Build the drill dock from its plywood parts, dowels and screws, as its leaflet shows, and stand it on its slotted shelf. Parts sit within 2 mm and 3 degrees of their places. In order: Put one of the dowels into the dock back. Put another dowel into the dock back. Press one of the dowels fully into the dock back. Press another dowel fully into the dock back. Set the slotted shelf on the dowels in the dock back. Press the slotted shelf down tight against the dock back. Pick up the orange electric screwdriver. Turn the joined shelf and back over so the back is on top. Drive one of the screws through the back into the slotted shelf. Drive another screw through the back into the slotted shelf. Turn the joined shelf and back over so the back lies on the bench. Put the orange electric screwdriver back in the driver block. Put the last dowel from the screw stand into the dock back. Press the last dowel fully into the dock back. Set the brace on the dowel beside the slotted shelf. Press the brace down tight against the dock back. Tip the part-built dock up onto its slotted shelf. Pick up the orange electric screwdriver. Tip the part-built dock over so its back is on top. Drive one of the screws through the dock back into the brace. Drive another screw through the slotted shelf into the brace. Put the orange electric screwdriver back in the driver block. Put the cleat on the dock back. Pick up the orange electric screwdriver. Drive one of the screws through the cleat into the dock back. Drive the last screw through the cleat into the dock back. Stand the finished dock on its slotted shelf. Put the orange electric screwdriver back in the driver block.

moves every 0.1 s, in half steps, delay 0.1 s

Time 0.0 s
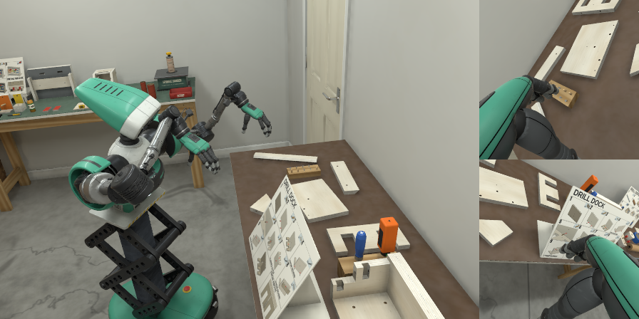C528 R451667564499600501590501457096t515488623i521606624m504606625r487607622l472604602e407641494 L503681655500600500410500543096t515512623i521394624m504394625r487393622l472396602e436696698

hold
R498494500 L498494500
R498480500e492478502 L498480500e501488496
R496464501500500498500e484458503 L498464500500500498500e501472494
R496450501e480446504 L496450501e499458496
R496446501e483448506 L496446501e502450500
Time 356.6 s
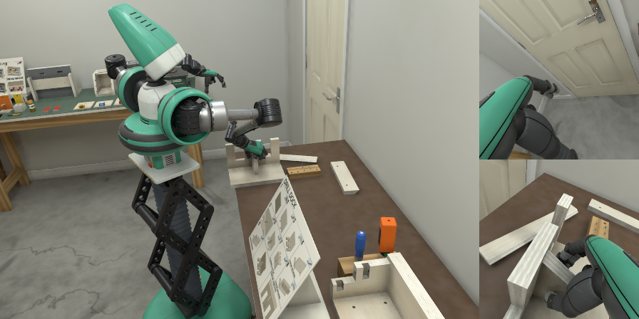C528 R501716664498594535600499510035t514522624i523572626m507572625r490538565l478539560e514628582 L456653734513599510424517437096t515513623i523394624m507394626r490460566l478461560e345605707

hold
Rr500502506
R500508502r500502506
R500506502r500502505
R500504502
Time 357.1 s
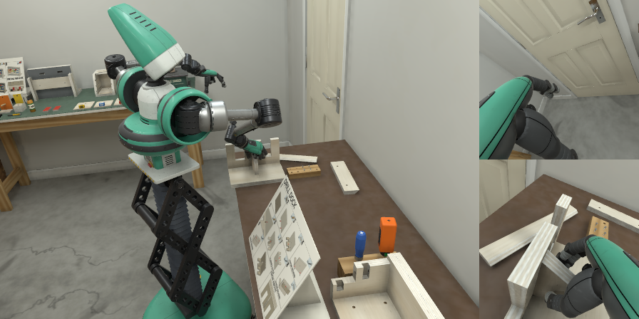C528 R501716664498593536600499509035t514522624i523572626m507572625r490539567l478539560e514629582 L455653734513599511424517437096t515513623i523394624m507394626r490460566l478461560e345605707

R500502502
R502498502r501502503
R502484502
R502462502
R502438500r500500497
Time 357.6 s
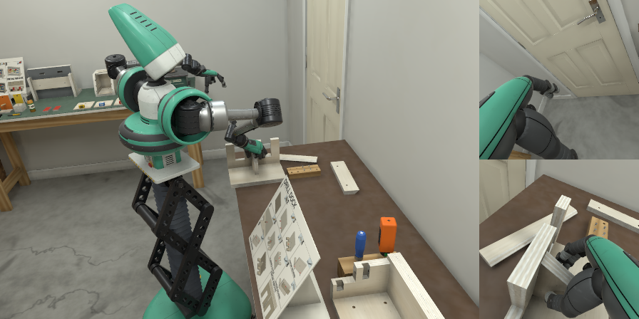C528 R501714664497593536600499509035t514522624i523572626m507572625r490541570l478539560e515628582 L456653734513599510424517437096t515513623i523394624m507394626r490460566l478461560e345605707

R502424500r499499496
R500422500
R500428500
R500446500r500500499
R500466502
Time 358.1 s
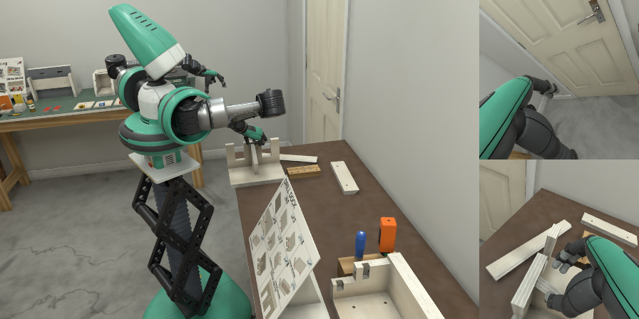C528 R501695664497593537600499510035t514522624i523572626m507572625r490540567l478539560e517617577 L456653734513599510424517437096t515513623i523394624m507394626r490460566l478461560e345605707

R500484502
R500496500
hold
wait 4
R502500500
hold
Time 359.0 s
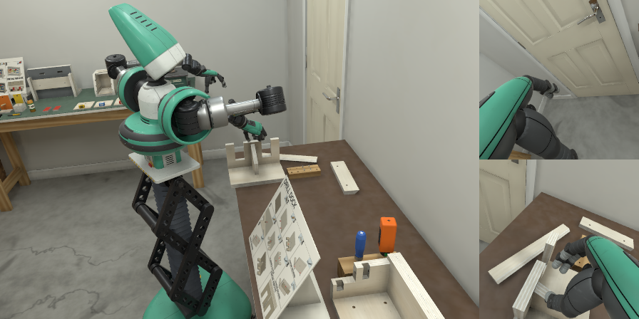C528 R501691664497593537600499510035t514522624i523572626m507572625r490540566l478539560e518615576 L456653734513599510424517437096t515513623i523394624m507394626r490460566l478461560e345605707

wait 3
Li499500500m499500500r500501506l501500502
Li498500500m498500500r499495532l502502517
Lr496465553l498485542
Lr497439545l493450544
Lr498445521l492438523
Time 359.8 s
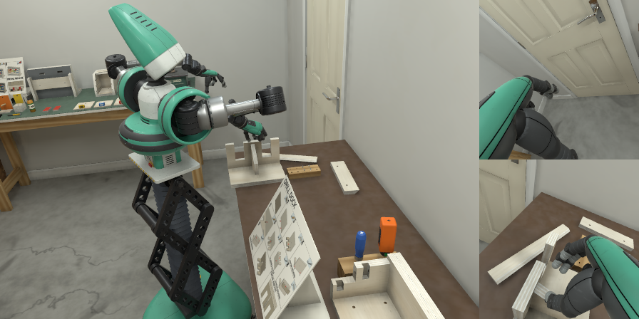C528 R501691664497593537600499510035t514522624i523572626m507572625r490540566l478539560e518615576 L456653734513599510424517437096t515513623i522394624m505394626r489454601l480463582e345605707

Lr501471502l495455501
Lr501487498l500482494
R500500498 Lt500499500i499501500m499501499r501498499l500501500
R505498485498502500500 L509502486502502502500t500493501i499506501m499506499r500506499l501511504
R516494466 L522506465507504505500t500488501i500511501m500511500r500512500l500512503
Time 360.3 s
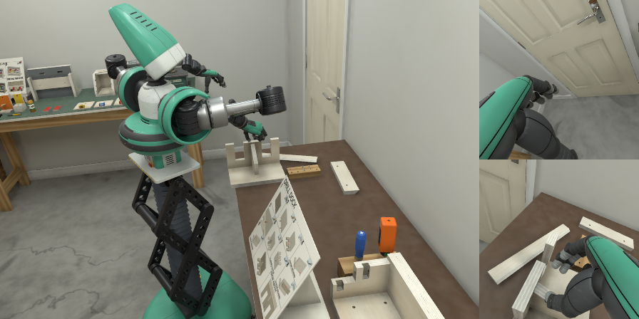C528 R501691664497593537600499510035t514522624i523572626m507572625r490540566l478539560e518615576 L456653734513599510424517437096t515512623i521395624m504394625r488397622l473404606e345605707

R530492445496504501500 L536510444512506508500t500485501i500514501m500513500r500512500l500511501e547624530
R539490427496506501500 L549514427516510509500t499486500i500512500m500513500r500512500l499505499e576654526
R545490416494506501500 L556520413519512513500t499487500i500511500m500512500r500512500e605640518
R549488409494506501500 L561526406519512515500t500488500i500511500m500512500r500506500
R549488405494506501500 L563532406521512514500t500495500i500505500m500505500r500505500
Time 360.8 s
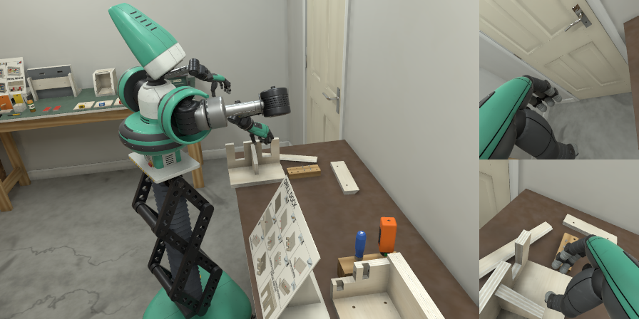C528 R510689648498594534600500506035t514522624i523572626m507572625r490540566l478539560e520611561 L466657719507598520419518445064t515492624i521413625m504413625r488416622l473420609e361634713

R549486405494506501500 L561538406521512512500t500496500i500505500m500505500r500503500
R549486405492506502500 L558546409521512512500t500496500m500501500r500503500
R547486405492506502500e469492394 L554552414521514512500t501483498i500509499m500505499
R547486407494506499500e459512394 L553556416519514513500t500497500i500502500m500501500
R549488407494506499500e450526390 L549558415519512513500t500504500i500499500m500501500
